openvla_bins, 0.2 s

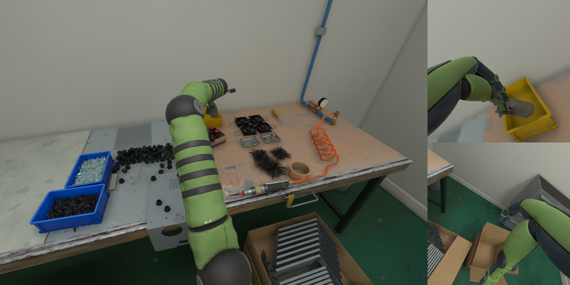R 558 204 291, 0 80 60, 96 -16 22, 118, tips 15 -28 141, 23 110 144, 6 110 144. L -15 -227 1086, -12 49 87, 25 86 -45, 1, tips 13 -27 146, 24 -42 144, 6 -44 143. Camera 1413, 0 -80 -60

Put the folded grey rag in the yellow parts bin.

128 128 128 128 128 128 255 128 128 128 128 128 128 128 128 128 120 118 154 128 127 127 0 128 128 128 128 128 128 128 128 128
